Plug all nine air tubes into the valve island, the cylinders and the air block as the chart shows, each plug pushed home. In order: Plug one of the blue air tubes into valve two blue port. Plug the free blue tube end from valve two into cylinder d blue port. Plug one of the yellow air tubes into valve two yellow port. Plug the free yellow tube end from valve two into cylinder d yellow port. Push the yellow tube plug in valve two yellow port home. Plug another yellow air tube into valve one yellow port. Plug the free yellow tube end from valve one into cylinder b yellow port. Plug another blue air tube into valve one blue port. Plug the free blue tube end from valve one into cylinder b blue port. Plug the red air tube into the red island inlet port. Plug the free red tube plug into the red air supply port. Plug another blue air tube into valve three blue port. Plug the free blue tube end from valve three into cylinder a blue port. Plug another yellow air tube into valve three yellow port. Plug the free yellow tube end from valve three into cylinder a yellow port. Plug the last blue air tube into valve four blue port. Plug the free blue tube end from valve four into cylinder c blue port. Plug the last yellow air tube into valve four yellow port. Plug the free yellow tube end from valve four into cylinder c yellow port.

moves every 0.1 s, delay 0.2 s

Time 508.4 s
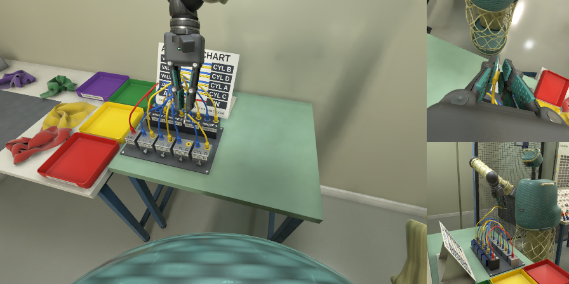C548 R482575348494590456401500515013e595496332

R486504498512510497500
R487507499512509496500
R488511500513508496500
R489516502513508495500
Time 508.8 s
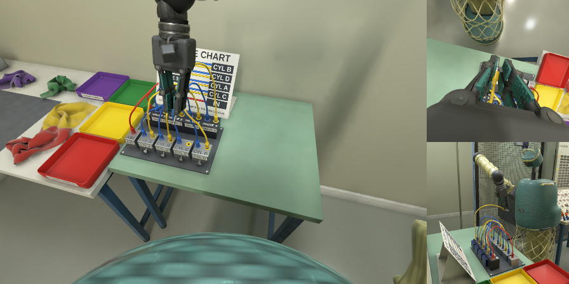C548 R476576348491596472405500531013e589486325

R490520502513507494500e465476482
R491522503513506494500
R491523503514505494500
R493524504514504493500e453479480
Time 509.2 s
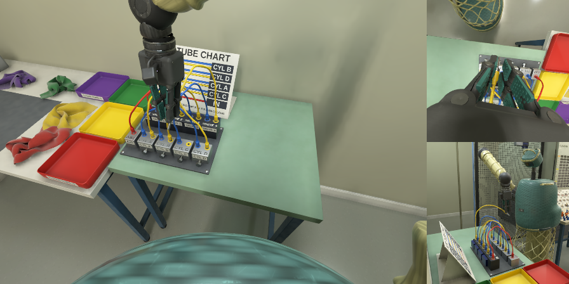C548 R471583349496600492409500542013e577476318

R496525505514503493500
R498525505514501493500
R501525506514500492500e447486475
R504524508514499492500
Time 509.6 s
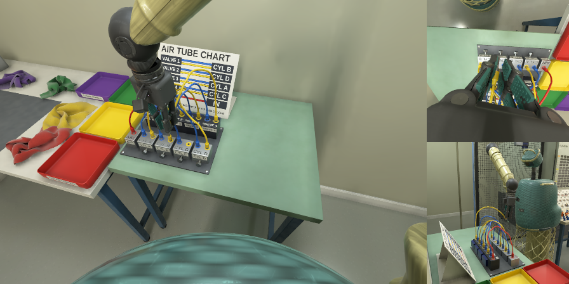C548 R468594351506599512412500548013e557468310

R504522509514499493500e452496483
R505524510514499493500e461504496
R507526512514499492500e467512506
R505529511513499493500e470517514
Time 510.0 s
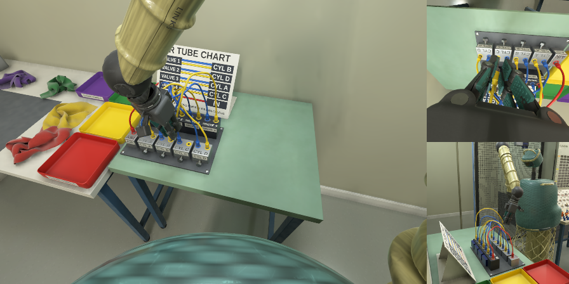C548 R470605354517593532412500548013e536464302

R503530510512499494500e474522521
R503529513511500494500e481526528
R505527516509500495500e491529534
R506520518506500497500e503526534
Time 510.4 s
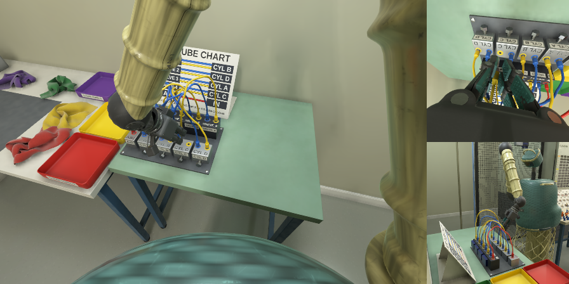C548 R472617359526583549412500547013e523471307

R506513517504500498500e512522531
R504509511e513518524
R501508505e509514517
R500505501
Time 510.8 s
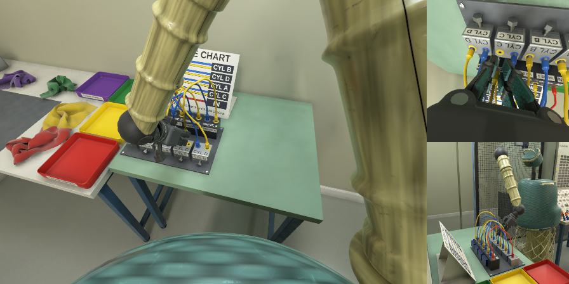C548 R474626366530577556412500547013e523482321

hold
hold
hold
hold
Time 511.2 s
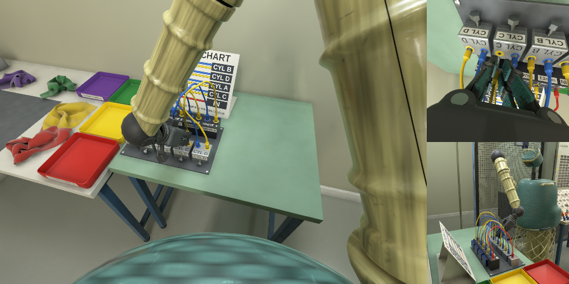C548 R474628367530576557412500547013e525486326

hold
R500499500
hold
hold
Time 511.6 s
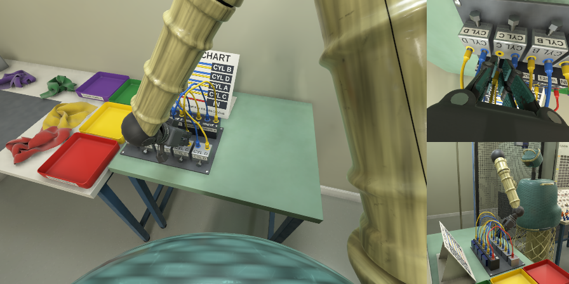C548 R474628367530576557412500547013e525486326

hold
R500501500
R500503500499500501500
R500504500498500501500
R500504500
R500503499
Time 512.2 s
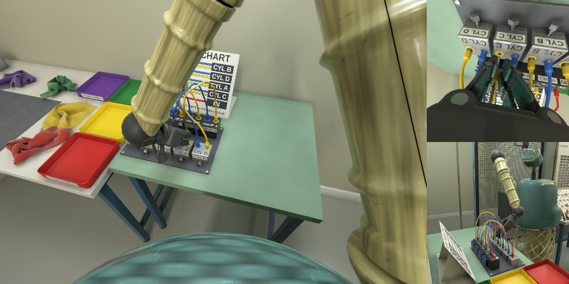C548 R474629368530577557412500547013e526486326

R499503499
R500503499
R500503500
R500503500
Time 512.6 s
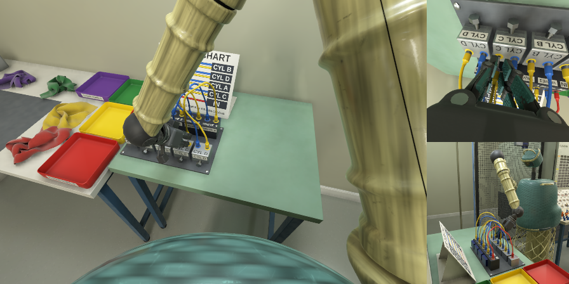C548 R474630367530578556412500547013e526487327

R500503500
R500504499
R500504499
R500504500
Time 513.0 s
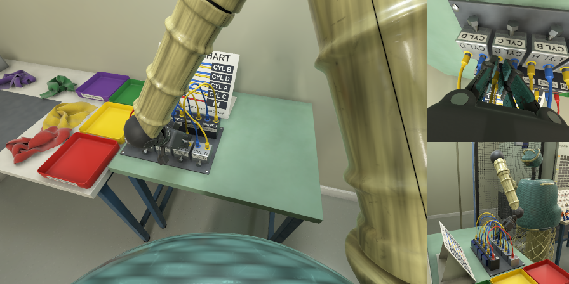C548 R474632367530578556412500547013e525488328

R500504500
R499505500
R500505500
R500500500
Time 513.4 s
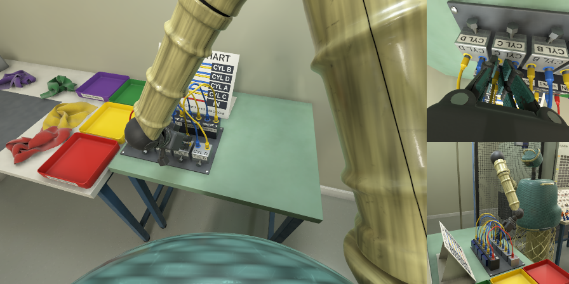C548 R474633367530577556412500547013e524489328

hold
hold
hold
hold
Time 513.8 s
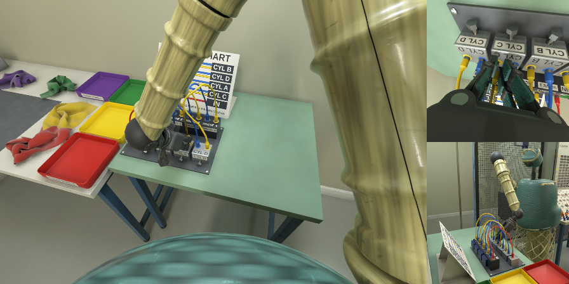C548 R474634367530578555412500547013e524489328

hold
R500498500498500502514
R500498500495500503504
R500498500492500504500
R500499500489500506500
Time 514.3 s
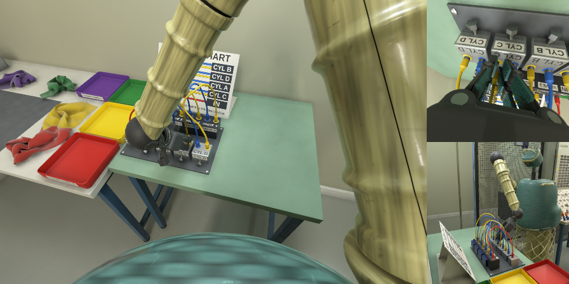C548 R474633367529579554412500547016e526489329

R501498500488500507500
R501499500489499506500
R500499500489499506500
R500498501488500506500
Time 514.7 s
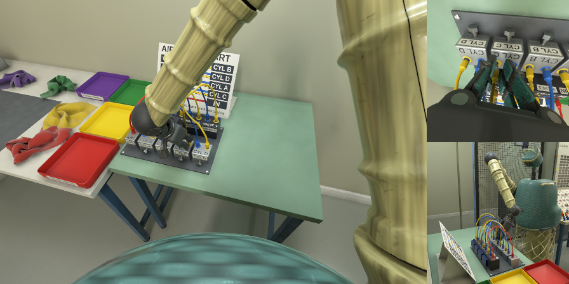C548 R474633367522588542412500547017e539490334

R501498501488500506500
R502499500489500506500
R501499500491500506500
R500499501493500504500
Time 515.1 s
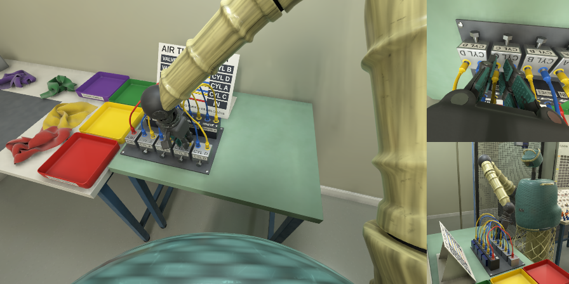C548 R474632367514596526411500546017e554496339

R500500501496500502500
hold
hold
R500500499499500500483
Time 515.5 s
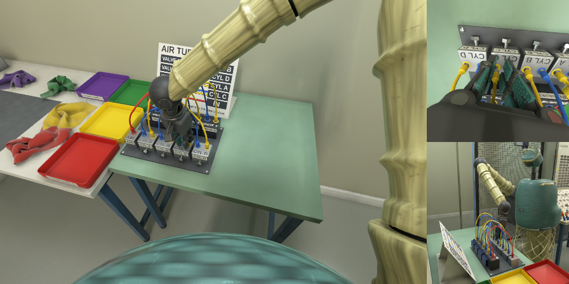C548 R475632367508598516411499546017e563500342

hold
hold
hold
hold
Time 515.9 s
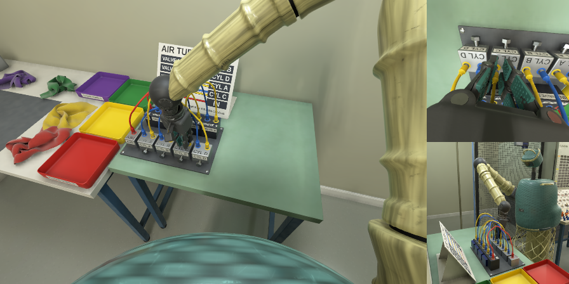C548 R475632367508598516411500546013e564501343

hold
R500501500
R500502500
R500503500
R500505500
R500506501
R500506501
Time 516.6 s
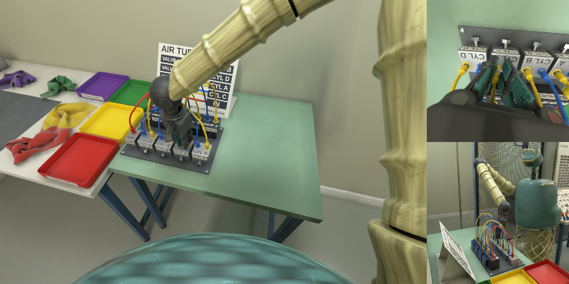C548 R475632367508598516411500546013e563501343

R500507501
R500509500
R501510500
R501510500
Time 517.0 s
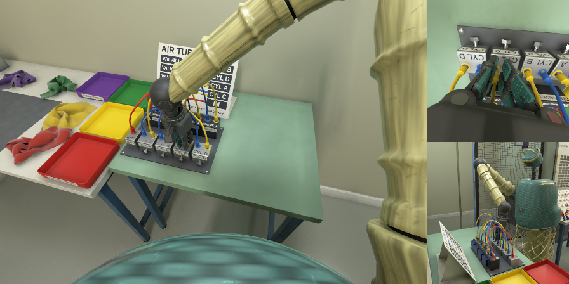C548 R475633368508598516412500547013e563501343

R501510501
R501511501
R501511501499501500500
R501509501
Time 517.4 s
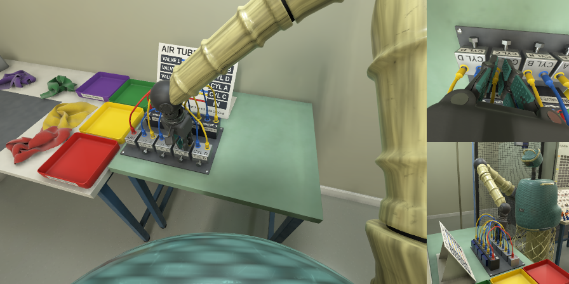C548 R475635368508598517411499546013e562502344

R501508501
hold
hold
hold
hold
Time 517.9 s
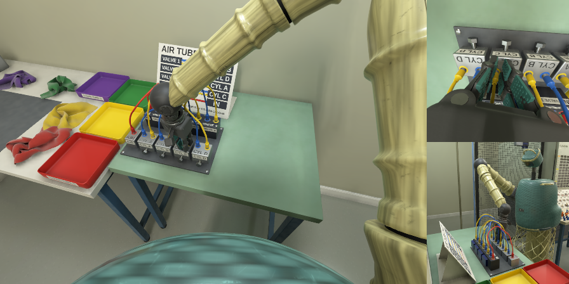C548 R475636368509598517412499547013e561502344

R501508501
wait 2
R501505501
R501502501
R501499501
R501496501
hold
R500496501500500500500
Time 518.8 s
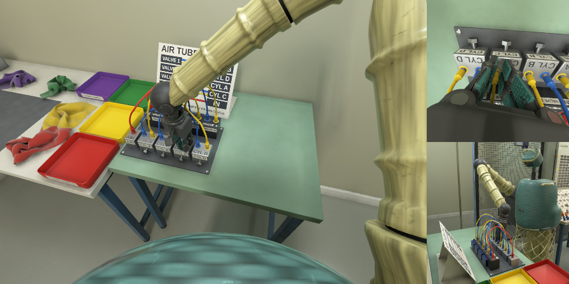C548 R475636367508598516412500547013e562503344

hold
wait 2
R500496501500500500514
R500497501500500500511
hold
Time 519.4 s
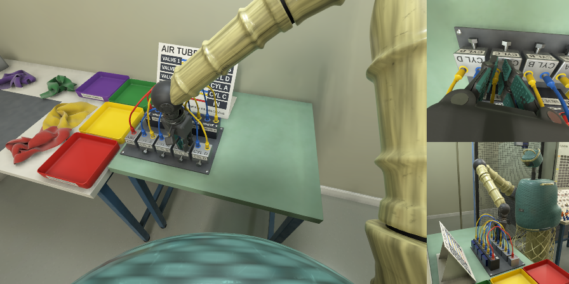C548 R475636367508599515412500547013e563503344

hold
hold
hold
R500500500500500500500
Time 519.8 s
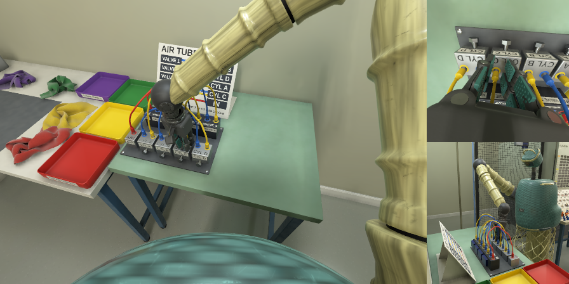C548 R475635368508599515412500547024e563503344

hold
hold
R499497498500500500500
R499493496
